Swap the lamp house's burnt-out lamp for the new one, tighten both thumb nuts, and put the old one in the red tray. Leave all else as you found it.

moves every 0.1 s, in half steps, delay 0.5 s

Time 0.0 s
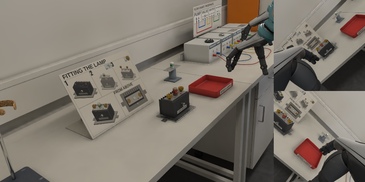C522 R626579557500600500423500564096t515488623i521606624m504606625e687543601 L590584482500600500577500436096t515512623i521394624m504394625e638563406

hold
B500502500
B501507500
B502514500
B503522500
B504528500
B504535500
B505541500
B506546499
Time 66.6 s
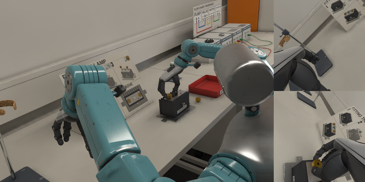C522 R524623531501600500403501476011t515535622i526564624m501559622e616595542 L456592396500600500577500436096t515512623i521394624m504394625e504578323

R501500494500608500500t499500499i500502500m499502499e559468493
R499500496500608500500t500500499i500503499m499502499
R499500496500608500500t501502499i500501499m500500499
R500498498500608502500t501503499i500499500
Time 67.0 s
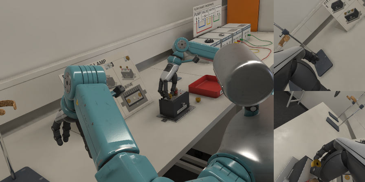C522 R524623531500600500422500437014t518533623i525565625m503559623e606599542 L456592396500600500577500436096t515512623i521394624m504394625e504578323

R500498500502612502500t500497501i499500501m503503502e467444476
R498498500502614500500t500502500m506503502
R498496500502614500500t501512497i498496499m505499500e424440460
R498498502502614500500t503528490i498487496m502489496
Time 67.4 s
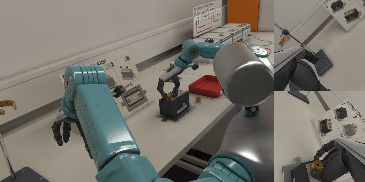C522 R524623530501600500400501509019t515530623i525567624m500562622e617592541 L456592396500600500577500436096t515512623i521394624m504394625e504578323

R499498504504612499500t506541478i497479492m500480490
R499498504504556499500t507542475i497479491m499478489
R499498504504468501500t507541476i497479491e527504509
R501498504502410502500t507538480i497481493m499480491
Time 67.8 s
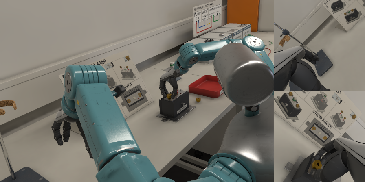C522 R524623530500600499438501578020t515531623i524567625m505566624e611582536 L456592396500600500577500436096t515512623i521394624m504394625e504577323

R501498504502392502500t506533484i497484495m501483493
R499498504500388500500t504528488i497487496m500487495e580550538
R500500502500388500500t503521492i498491497m499490496
R498500502500390502500t502515495i499494498m500493497
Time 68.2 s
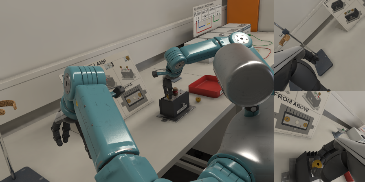C522 R524623530501600499485501599015t514534623i524564624m505564624e596575529 L456592395500600500577500436096t515512623i521394624m504394625e504577323

R498500502500392502500t502510497i499496499m501496499e524548519
R498500502502392502500t501508498i499497500m501497499
R498500500500394500500t501511497i499496499m500495499
R498500500500392500500t502516494i499494498m500493497
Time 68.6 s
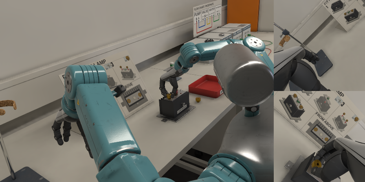C522 R524623530501600499419501559015t515534623i524564625m505564624e612583537 L456592396500600500577500436096t515512623i521394624m504394625e504578323

R498500498500390500500t502517494e428518499
R498500498500430500500t501509497i500497499m500497498
R499500496500516500500t499500500i500499500m500500501
R501500496500582498500t499499500i500501500m500502500
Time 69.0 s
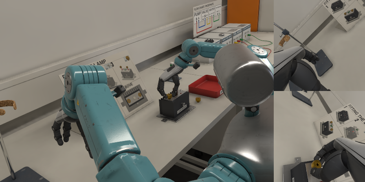C522 R524623531500600500401500483017t516532624i524565625m506564624e617593541 L456592396500600500577500436096t515512623i521394624m504394625e504578323

R502500496500604498500t500499500i500502500m500502500e561472496
R500500498500606500500t501499500i500503500m500502500
R498500498500606500500t501498500i500503500m500502500
R500500498500608500500t500501500i500499500m500499500e500452482
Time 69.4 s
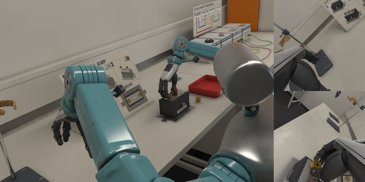C522 R524623531500600500426499433017t517531624i524565625m506563624e606598542 L456592396500600500577500436096t515512623i521394624m504394625e504578323

R500500498502610500500t500501500m500499500
R498498500502610500500t499500500e453440470
R498498500500612500500t500499500
R500498500500612500500i500498501m501497501
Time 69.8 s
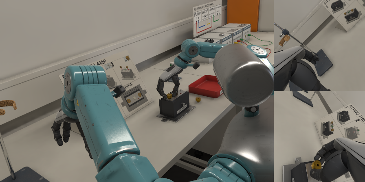C522 R524623530501600500400501501023t516529624i524567625m506566625e617593541 L456592396500600500577500436096t515512623i521394624m504394625e504578323

R500500500502612500500t501511497i499496499m500495498e411456452
R500502500502586498500t503530489i498487496m499487494
R500500498502504498500t505542479i497481492m499481490
R502500500500428498500t505537481m499483492
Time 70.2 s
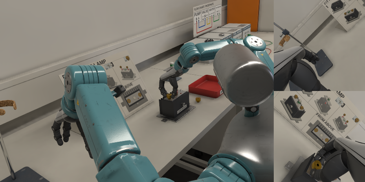C522 R524623530500600500432501573022t515529624i524566625m506566625e612582536 L456592396500600500577500436096t515512623i521394624m504394625e504578323

R502498502498394500500t505534483i498482493e585534541
R502498502500388500500t504530487i498485495m500485494
R500498502500386500500t503525490i498488496m501489496
R500498502500386500500t502519493i498491497m501492497
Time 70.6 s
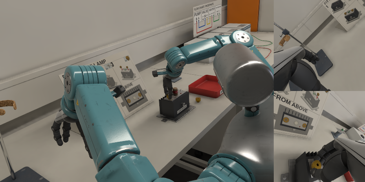C522 R524623530500600500490500600016t515533623i524564625m506563624e596573528 L456592395500600500577500436096t515512623i521394624m504394625e504577323

R498500500498390500500t501513496i498494498m500495498e531550522
R498500500498394500500t501508498i499497499m500497499
R498500500500394502500t500505499i499498500m501498500
R500500500500392502500i500497499m501498499
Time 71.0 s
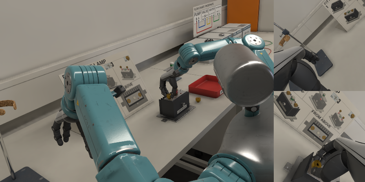C522 R524623530500600500425500566015t515533623i524564625m506563624e611580535 L456592396500600500577500436096t515512623i521394624m504394625e504578323

R500500500500390500500t501510497i499495499m500496499e439522502
R498500498500396500500
R499500496500434500500t501512496m500495498
R500500498500476500500t501513496i499495498
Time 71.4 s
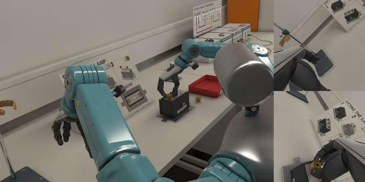C522 R524622531501600500400501491017t515531624i524564625m506563625e617591541 L456592396500600500577500436096t515512623i521394624m504394625e504578323

R500500498
Rt501514496
R500500498500508498500t501512497
R500500498502546498500t500504499i500499500m500499500
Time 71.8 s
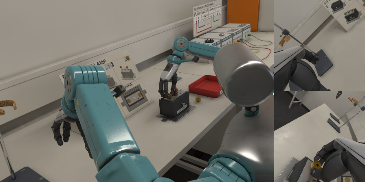C522 R524622531499600500433499426017t515531624i523563625m506563625e605597542 L456592396500600500577500436096t515512623i521394624m504394625e504578323

R500502498502588498500t500499500i500501500m500501500e572484505
R502502498500606500500i500502500m500502500
R500502498500606500500t501498500i500502500m500502500
R500502500500606500500t501498500i500503500m500502500e532458486
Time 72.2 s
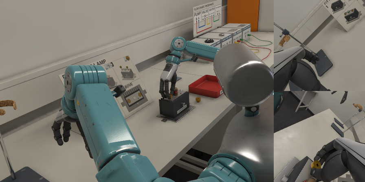C522 R524622531499600499436499423017t515531624i523563624m506563625e603597541 L456592396500600500577500436096t515512623i521394624m504394625e504578323

R500500500502606502500t501500500i500500501m500499500
R500498498502608502500t501500500i500499500m500499500
R500500498500610502500t500499500i500499500m500500501
R498500500500612500500t500499500m500501500e440442466
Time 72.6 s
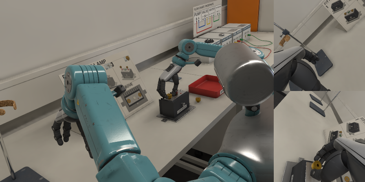C522 R524623530501600500403501475021t514529624i523565625m506566625e614595542 L456592395500600500577500436096t515512623i521394624m504394625e504577323

R498500500500612500500t500501501i500501501m500500499
R498498500502612500500t500503500i500499500m500497499e413450453
R500500500502606498500t501517495i499492498m500491497
R500500498500538498500t500501500i500497500m500498501
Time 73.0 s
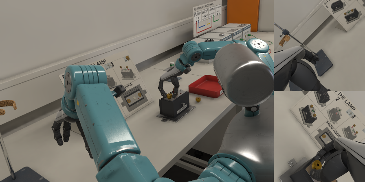C522 R524623530500600500414500551023t515528624i523566625m506566625e616585538 L456592396500600500577500436096t515512623i521394624m504394625e504578323

R500500500500452498500t501510497i500496499m500497499e538512519
R502500500500402500500t503521493i499490497m499491496
R502502500500390500500t503523492
R500500500500388500500t502523492i498489496m500490496e576552538
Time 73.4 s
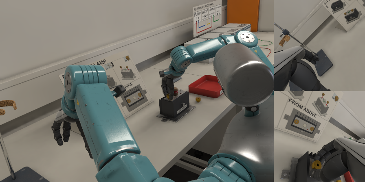C522 R524623530499600499469500595022t515529625i524566626m506566625e602574530 L456592396500600500577500436096t515512623i521394624m504394625e504577323

R500500500498388500500t502520493i498489497m500491497
R500500500498390500500t501518494i498491497m500492497
R500500500500392500500t501515495i499492498m500494498
R500500500500392500500t501512496i499494498m500495498
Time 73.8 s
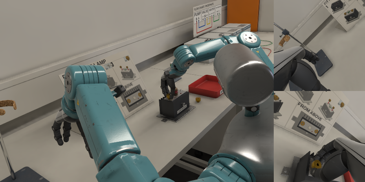C522 R524623530500600500446500584016t516532624i524564625m506563624e605576532 L456592396500600500577500436096t515512623i521394624m504394625e504578323

R500500500500390500500t501510497i499495498m500496498
R498500500500388500500t501509498i499495499
R498500500500390502500t501509498i499496499m500497499
R498500498500452502500t500504499i500498500m500499500
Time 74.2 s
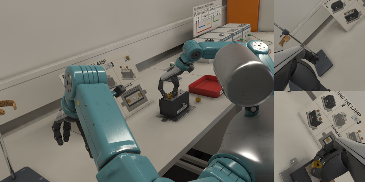C522 R524623530501600500404501528016t515532624i524564625m506563625e617588539 L456592396500600500577500436096t515512623i521394624m504394625e504578323

R500500498500542500500t500501500i500501500m500500501
R502500498502594498500t499500499m500502500
R502500498500606498500t500499500i500502500m500502500e561468494
R500502500500608500500t501499500i500503500m500502500
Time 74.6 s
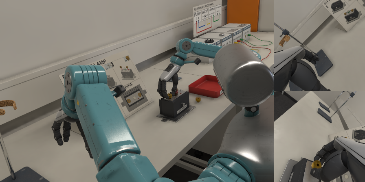C522 R524623531500600500419500442017t515531624i523564625m506564624e611596542 L456592396500600500577500436096t515512623i521394624m504394625e504578323

R500500500502608500500t501498500i500503500m500503500
R500498500500608500500t501499500i500499500m500500499
R498498500500608502500t500499500i500499500m500499500e471448478
R498500500502610502500
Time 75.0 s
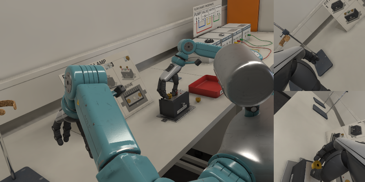C522 R524623530500600500405500468021t514529624i524565625m506565625e612597542 L456592396500600500577500436096t515512623i521394624m504394625e504578323

R498500498502612500500t500499500m501500501
R498500500500612498500t500503500i500497500m501497500e415450457
R498500502500612498500t501511498i500495499m500496499
R500498500502564500500t500502500i500499500m500498500
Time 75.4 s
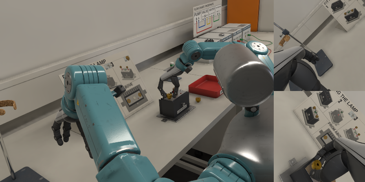C522 R524623531501600499411501546024t515528624i524566625m506567624e616588539 L456592396500600500577500436096t515512623i521394624m504394625e504578323

R500500498502476500500t501508498i500497499m500497499
R502500500500412500500t502516495i499492498m500492497e570526535
R502500500500390498500
R500500500500388498500e580546536
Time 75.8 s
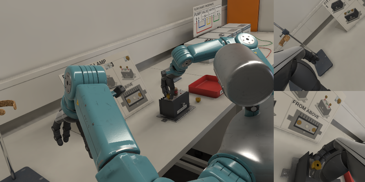C522 R524623531500600499473501596021t515528624i524565625m506565625e602577532 L456592396500600500577500436096t515512623i521394624m504394625e504577323

R500500500498388500500t501515495
R502500500498390500500t501516495
R500500502498392502500t501514496i498494498
R500500500500394502500t501512496m500494497
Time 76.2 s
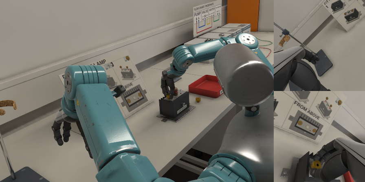C522 R524622530500600500451500587017t516531624i524563625m506563625e603577533 L456592396500600500577500436096t515512623i521394624m504394625e504578323

R500500500500394500500t501511497i499495498m500495498e477532509
R500500500500392500500t500510497
R500500500500390500500t500511496
R500500500500422500500t500507498i499497499m500497499
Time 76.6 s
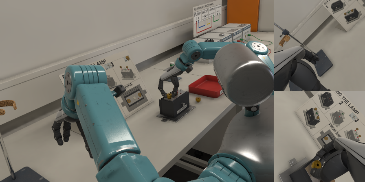C522 R524622530501600500403501524017t515531624i524563625m506563625e616588540 L456592396500600500577500436096t515512623i521394624m504394625e504578323

R498500500500506500500t500501500i500499500m500499500e506492499
R500500498502578500500t500499500i500501500m500501500
R502500498502606500500i500502500m500502500
R500500498500608500500t501499500i500503500m500502500
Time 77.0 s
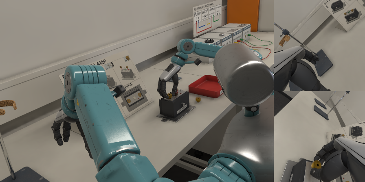C522 R524622531500600500414500448017t515531624i524563625m506564625e612596542 L456592396500600500577500436096t515512623i521394624m504394625e504578323

R500500498500606500500t501498500i500503500m500502500e526456485
R500500498500606500500t501500500i500499500m500500499
R498498498502608502500m500499500
R498498500502610502500t500501500
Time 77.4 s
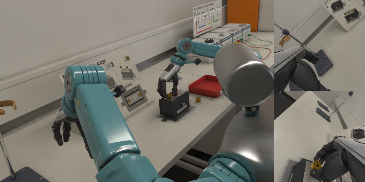C522 R524622530500600500408500461020t515529624i524564625m507565625e611596542 L456592396500600500577500436096t515512623i521394624m504394625e504578323

R498498500500612500500e434444465
R500500500500612500500t499502500i500502500m500498500
R500500500500612500500t500509498i499497499m500496498e413454453
R500500500500592498500t502526491i498488497m499488495
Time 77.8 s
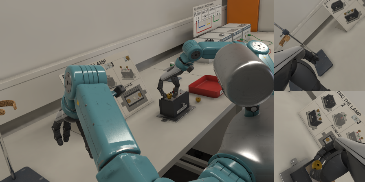C522 R524623530501600500408501538023t516528624i524566625m507567625e617588539 L456592396500600500577500436096t515512623i521394624m504394625e504578323

R500500500502512498500t506539481i497480493m499481491
R500502500500432500500t507538481
R502500500498396500500t506535483m499484493e583540545
R502500500500388500500t505531486i498484494m499486494
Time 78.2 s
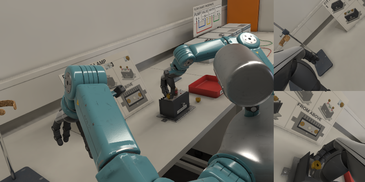C522 R524622530500600500465500594021t515529624i524566625m507565625e604577533 L456592396500600500577500436096t515512623i521394624m504394625e504578323

R500500500500386500500t503525490i499487496m499489496e574554536
R500500500498388500500t502519493i499490497m500492497
R500500500500390500500t502514495i499493498m500494498
R500500500500392500500t501508498i499496499m500497499e508544517
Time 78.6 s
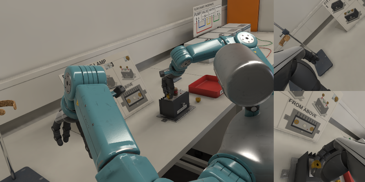C522 R524622530500600500459500591015t515533623i523564625m507563624e601576531 L456592396500600500577500436096t515512623i521394624m504394625e504578323

R500500500500394500500t501506499i500497500m500498500
R500500498500394500500t502507498i500496499m500497499
R500502500500390500500t502510497i499494498e437526504
R498502498500394500500t502509498i499495499
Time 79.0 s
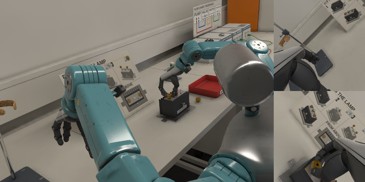C522 R524622531500600500405500532016t515532624i524564625m506563624e616586539 L456592396500600500577500436096t515512623i521394624m504394625e504578323

R500500498500430500500t502511497i499495499m500496499
R500500498500472500500t502516495i499493498m500494498
Rt502515495m500495498
Rt501514496
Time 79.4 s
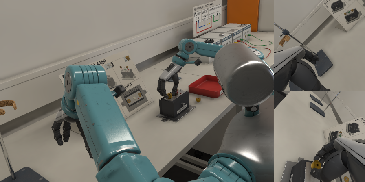C522 R524622531500600500406500465018t515531624i524564625m506564625e613595542 L456592396500600500577500436096t515512623i521394624m504394625e504578323

R500502498500504498500t501511497i499495499m500496499
R500502498502542498500t500504499i500498500m500499500e538486503
R500504498502586498500t501500500i500501500m500501500
R502504498502606500500t501499500i500502500m500502500
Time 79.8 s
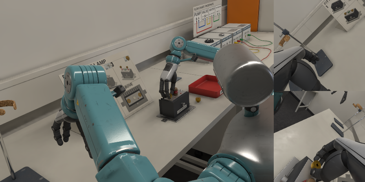C522 R524622531499600499436499423017t515531624i524563625m506563625e602598541 L456592396500600500577500436096t515512623i521394624m504394625e504578323

R500504500500608500500t501499500i500502500m500502500
R500500500500606500500t501498500i500503500m500502500e538464489
R500498498500606502500t500500499i500501500m500500499
R500498498502608502500t500499500m500500499e491448479
